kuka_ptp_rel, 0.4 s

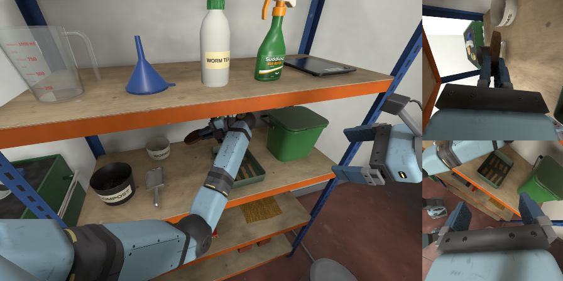R joints 49 30 -36 120 -111 75 -29, 544 -85 333, 34 75 -57, 91 -12 39, 94. L joints 40 -13 4 77 -85 -114 161, 652 340 189, -24 87 -44, 12 -42 -90, 11. Torso joints 416. Camera 145 40 579, 72 38 -58, 46 -89 0

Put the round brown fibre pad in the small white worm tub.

R: PTP_REL {A1 0.05, A2 0.01, A3 0.03, A4 0.01, A5 0.04, A6 0.04, A7 0.03}
L: PTP_REL {A1 2.77, A2 1.95, A3 12.55, A4 1.71, A5 4.78, A6 3.85, A7 -1.13}
L: GRIP(0.5)
